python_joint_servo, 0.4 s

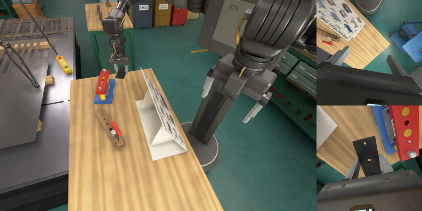R joints 75 78 -104 105 -63 -10 -101, 357 -539 991, 0 0 -100, 58 -82 0, 54. L joints 122 17 -102 97 -84 31 168, 511 131 1335, -1 0 -100, 0 100 0, 110. Torso joints 938. Base. Camera 844 169 1635, -52 -40 -76, -67 74 6
right.servo_j([1.301, 1.366, -1.814, 1.825, -1.091, -0.173, -1.761])
right.gripper.move(0.054)
left.servo_j([2.134, 0.297, -1.785, 1.689, -1.470, 0.533, 2.935])
left.gripper.move(0.110)
torso.move(0.938)
base.move(0.000, 0.000, 0.000)

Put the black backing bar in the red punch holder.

right.servo_j([1.326, 1.294, -1.796, 1.696, -1.123, -0.124, -1.903])
right.gripper.move(0.044)
left.servo_j([2.134, 0.298, -1.785, 1.690, -1.470, 0.533, 2.935])
